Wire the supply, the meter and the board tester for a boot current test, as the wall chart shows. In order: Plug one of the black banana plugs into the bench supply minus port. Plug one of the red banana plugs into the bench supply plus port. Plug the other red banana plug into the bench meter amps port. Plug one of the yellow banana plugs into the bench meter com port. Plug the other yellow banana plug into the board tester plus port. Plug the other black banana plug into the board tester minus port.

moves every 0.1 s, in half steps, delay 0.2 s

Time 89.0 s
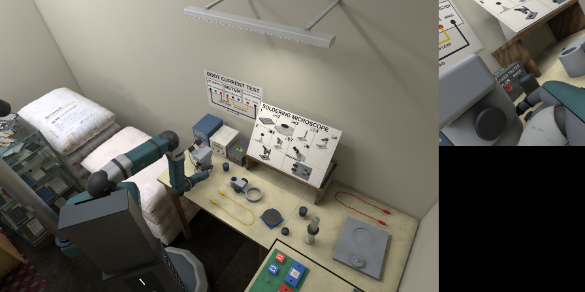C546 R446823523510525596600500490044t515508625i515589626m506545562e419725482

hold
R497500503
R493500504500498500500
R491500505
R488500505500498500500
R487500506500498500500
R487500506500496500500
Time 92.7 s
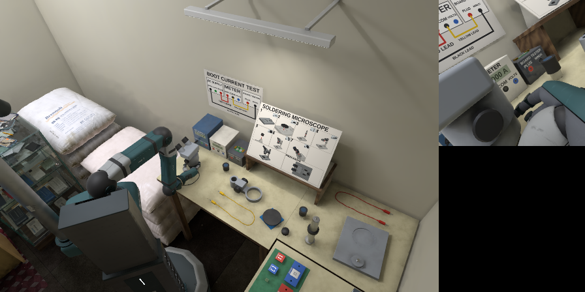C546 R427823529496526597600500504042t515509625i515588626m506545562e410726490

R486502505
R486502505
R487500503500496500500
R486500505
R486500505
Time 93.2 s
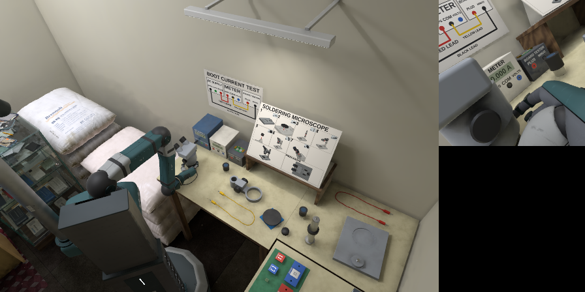C546 R424823530493526596600500507041t515510625i515588626m506545562e408726491

R486500505500496500500
R486500502
R486500502t500507500i501488500m500500501
R487500503500496500500t500501500i501495500m500500502
R486500505t500499500m500499504
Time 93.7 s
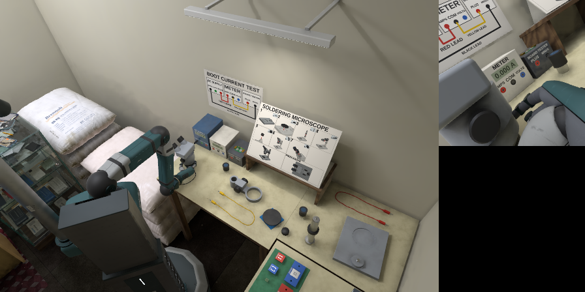C546 R421823531491526596600500509041t515510625i515587626m506545562e406726492

R484500503500496500500m500499504
R484502503i500494500m500499504
R486502502500496500500t501501500i500495500
R487500503
R486500502
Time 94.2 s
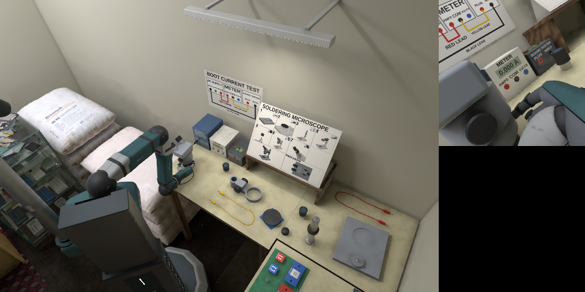C546 R418823531489526596599500511041t515509625i515587625m506544567e405726493

R484500503500496500500t500501500
R500500500500500500500m500500501
hold
hold
hold
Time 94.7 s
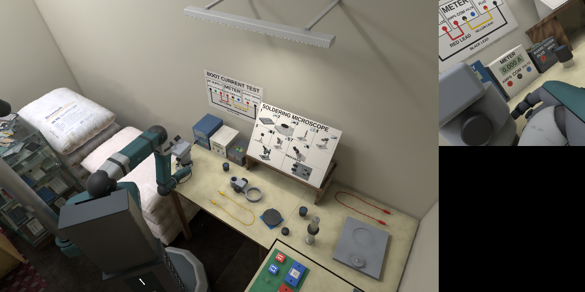C546 R416823531488526596599500513039t515510625i515586625m506544569e404726493

hold
hold
hold
hold
hold
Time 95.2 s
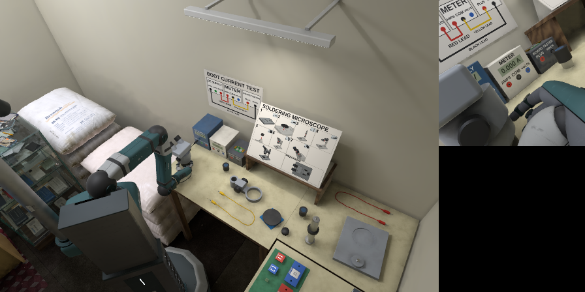C546 R416823531488526596599500513039t515509625i515583625m506544569e404726493

hold
hold
hold
hold
hold
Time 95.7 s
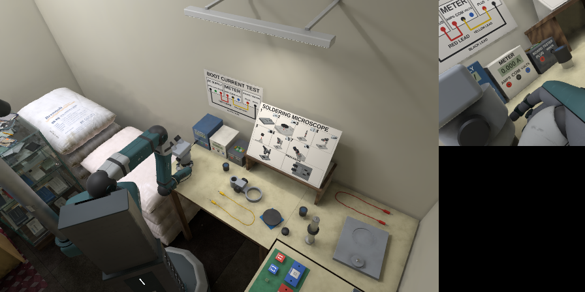C546 R416823531488526596599500513039t515509625i515583625m506544569e404726493

hold
hold
hold
hold
hold
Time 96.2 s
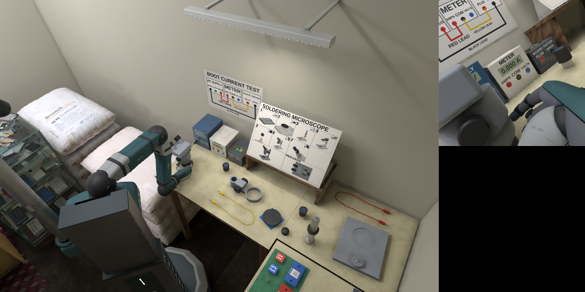C546 R416823531488526596599500513039t515509625i515583625m506544569e404726493

hold
hold
hold
hold
hold
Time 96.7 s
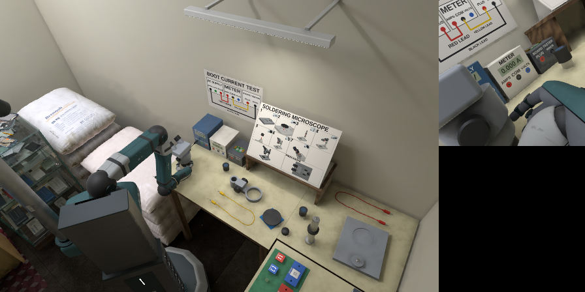C546 R416823531488526596599500513039t515509625i515583625m506544569e404726493

hold
hold
hold
hold
hold
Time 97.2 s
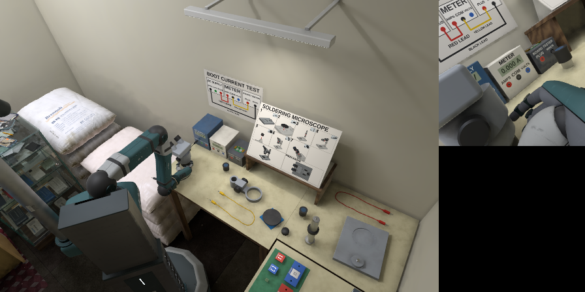C546 R416823531488526596599500513039t515509625i515583625m506544569e404726493

hold
hold
hold
hold
hold
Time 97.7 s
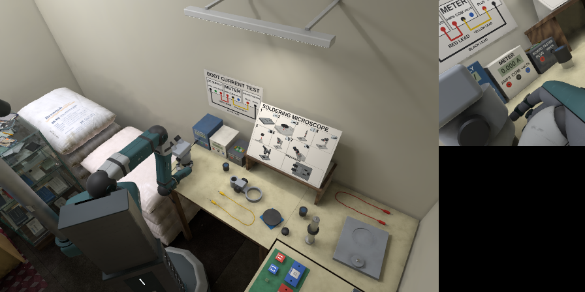C546 R416823531488526596599500513039t515509625i515583625m506544569e404726493

hold
hold
hold
hold
hold
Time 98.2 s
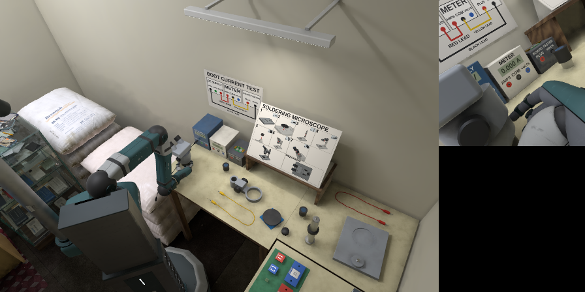C546 R416823531488526596599500513039t515509625i515583625m506544569e404726493

hold
hold
hold
hold
hold
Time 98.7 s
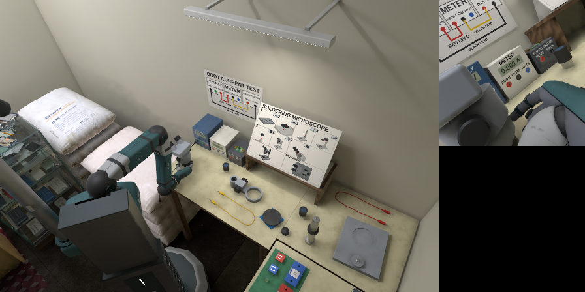C546 R416823531488526596599500513039t515509625i515583625m506544569e404726493

hold
hold
hold
hold
hold
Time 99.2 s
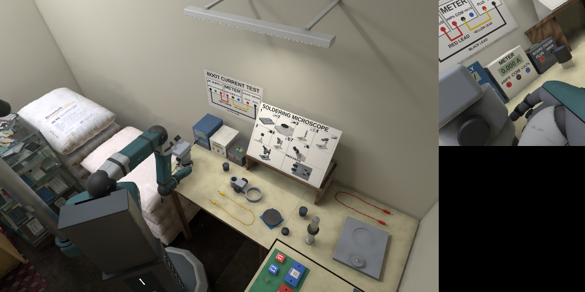C546 R416823531488526596599500513039t515509625i515583625m506544569e404726493

hold
hold
hold
hold
hold
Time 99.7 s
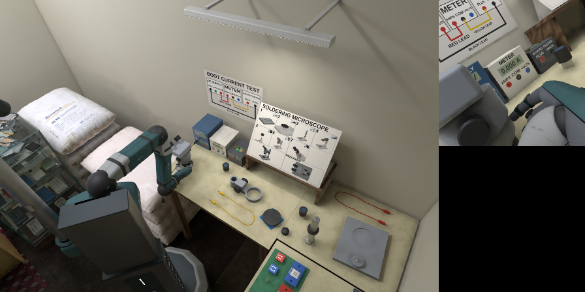C546 R416823531488526596599500513039t515509625i515583625m506544569e404726493

hold
hold
hold
hold
hold
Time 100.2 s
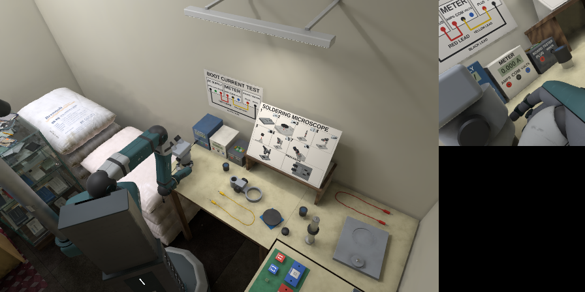C546 R416823531488526596599500513039t515509625i515583625m506544569e404726493

hold
hold
R501500489500502500500
R502500477t500501500i500499500
R504500462500506500500t500497500i500504500
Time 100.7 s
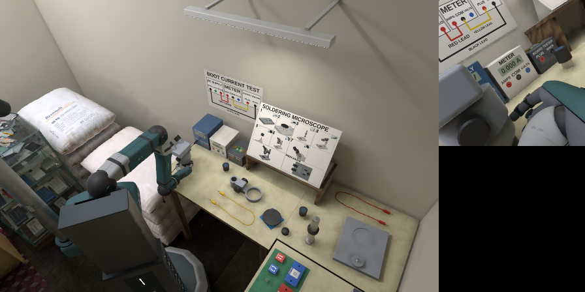C546 R416823531488526596599500513039t515509625i515583625m506544569e404726493

R506498452500508500500t500488500i500513500m500500503
R508484442500510500500t500487500i500513500m500500504
R510466441500510500500t500490500i500509500
R502448448499508498500i500504500m500500502
R490438458497504497500t500498500i500502500
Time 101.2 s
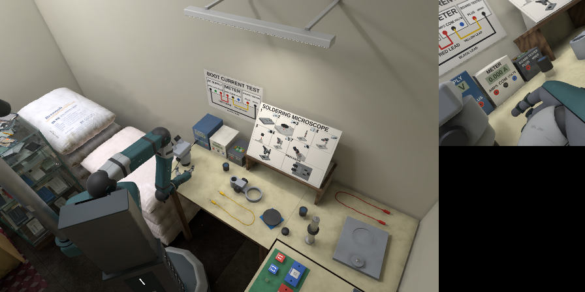C546 R418821519494526596600500506055t515499625i515595626m506543573e408727491

R485430471491498492500
R483428480484496488500
R484432485478494484500
R485440486477492483500
R486446491478492484500
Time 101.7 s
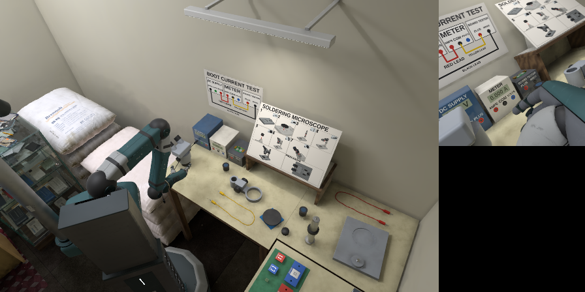C546 R415804510497535593600494506060t515495625i515598626m506543574e411712488

R488450492478490484500
R488454495478490484500
R492468497485492489500
R494486500
R498498501499498498500
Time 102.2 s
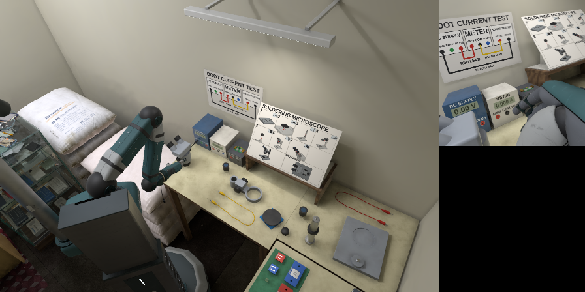C546 R412792507497554584597482516060t515495625i515598626m506543574e407691485

hold
hold
R510496502499502498500
R521492506
R533488511496504495500
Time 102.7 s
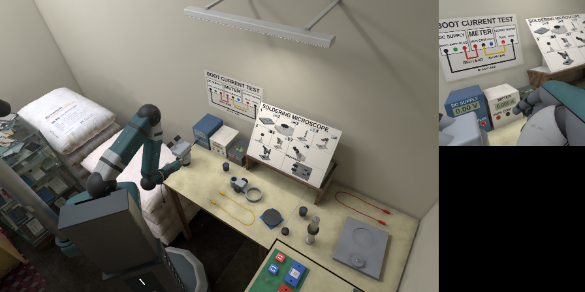C546 R412791507496555583597481517060t515495625i515598626m506543574e406688484

R543484516495504494500
R551474525489502491500
R555464532487500488500
R548454540483494486500
R536448548480490483500
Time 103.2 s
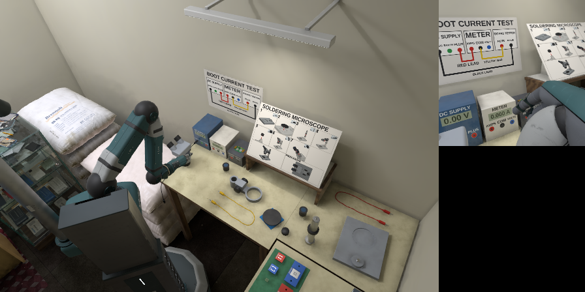C546 R423786512502560580596476516060t515495625i515598626m506543574e407679478

R526444549478488484500
R521446545478486484500
R514448541478486484500
R510450536478486487500
R506452534480486486500
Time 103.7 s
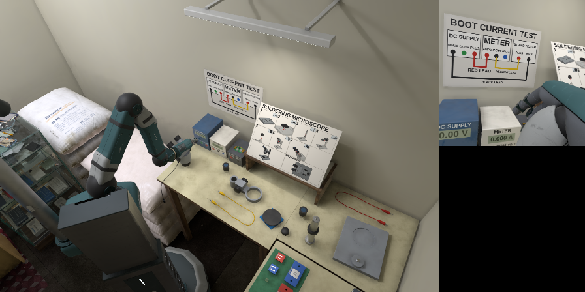C546 R431773523504573568589467530060t515495625i515598626m506543574e398661468

R499458530480484486500
R495464525481484485500
R490468519481484485500
R486472517483482483500
R482474516483482483500
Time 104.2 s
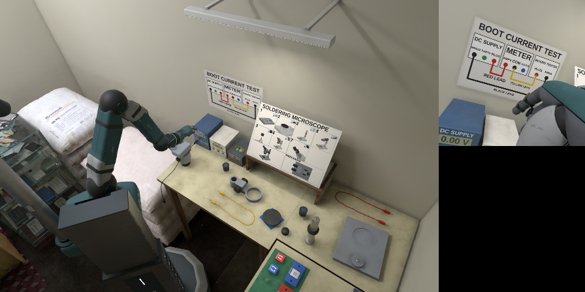C546 R431763531506584554579463549060t515495625i515598626m506543574e388650459

R479478516483482483500
R478480517484480485500
R475480520484480485500
R473480521486480483500
R470480521487480485500
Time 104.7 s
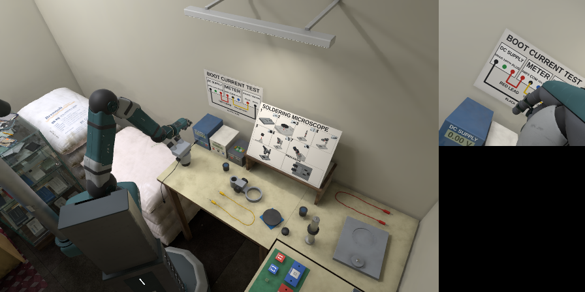C546 R427757534511590542564461567060t515495625i515598626m506543574e382646454

R469480519487480485500
R466480519487478485500
R466482519487478485500
R466484519488478484500
R465486520488478484500
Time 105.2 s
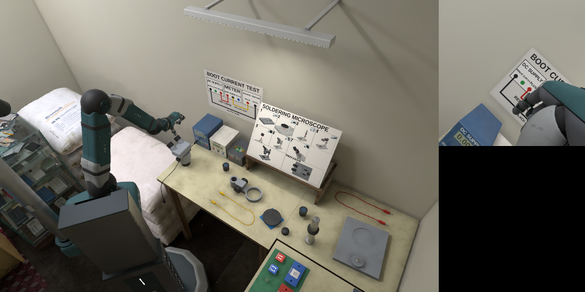C546 R419752539518593533544463582060t515495625i515598626m506543574e377643451

R460488519490478485500
R458490518490478485500
R456490517491476484500
R456492517491476484500
R454492517491476484500
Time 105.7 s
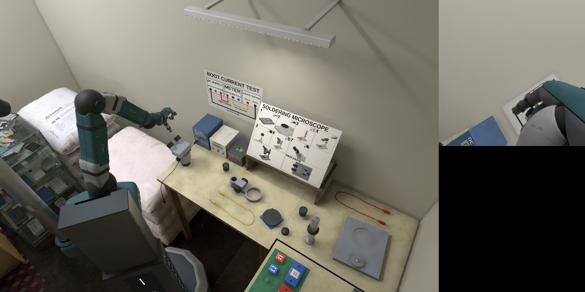C546 R410749543525593528521467592060t515495625i515598626m506543574e373641449

R451494517492476485500
R451496514494476484500
R451498511494478484500
R454500508494480487500
R460500506496482490500
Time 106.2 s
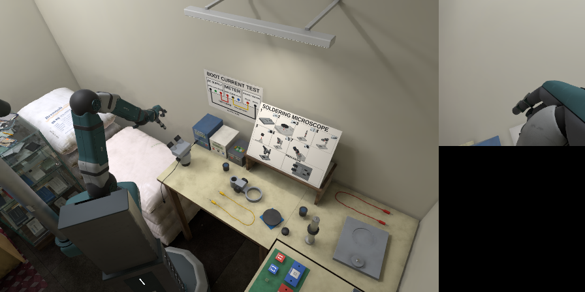C546 R399747547534590528496472596060t515495625i515598626m506543574e369641449

R468500506498486491500
R478502506498490494500
R488502505
hold
hold
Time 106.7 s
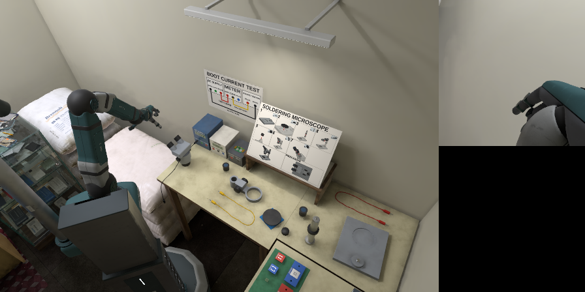C546 R391747549538588529481476595060t515495625i515598626m506543574e367641449

hold
B500500498
B500500494
B500500487
B500500479
B500500471
